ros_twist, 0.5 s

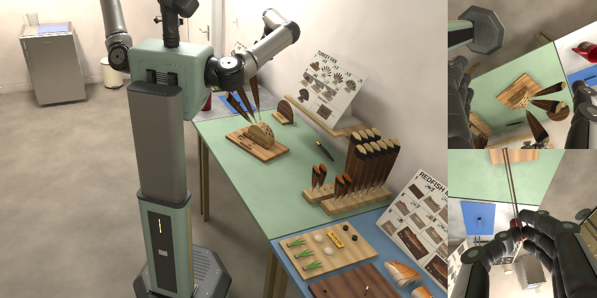R 658 -180 428, 5 38 -92, -84 51 16, 0, tips 0 -10 144, 23 5 146, 0 6 146, -23 6 147. L 479 201 563, 0 0 -100, 99 16 0, 126, tips 0 76 145, 23 -74 147, 0 -74 147, -23 -74 147. Base. Camera -1193 -636 1120, 80 26 -54, 32 -95 1

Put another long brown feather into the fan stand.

right_twist: {linear: {x: 0.012, y: 0.021, z: -0.014}, angular: {x: -0.02, y: 0.01, z: -0.01}}
right_gripper: {position: 0.000}
right_thumb: {thumb_x: 0.000, thumb_y: -0.001, thumb_z: 0.002}
right_index: {index_x: 0.000, index_y: 0.000, index_z: 0.000}
right_middle: {middle_x: 0.000, middle_y: 0.000, middle_z: 0.000}
right_ring: {ring_x: 0.000, ring_y: -0.003, ring_z: -0.001}
left_twist: {linear: {x: 0.000, y: 0.000, z: 0.000}, angular: {x: 0.00, y: 0.00, z: 0.00}}
left_gripper: {position: 0.126}
left_thumb: {thumb_x: 0.000, thumb_y: 0.000, thumb_z: 0.000}
left_index: {index_x: 0.000, index_y: 0.000, index_z: 0.000}
left_middle: {middle_x: 0.000, middle_y: 0.000, middle_z: 0.000}
left_ring: {ring_x: 0.000, ring_y: 0.000, ring_z: 0.000}
cmd_vel: {linear: {x: 0.000, y: 0.000}, angular: {z: 0.000}}
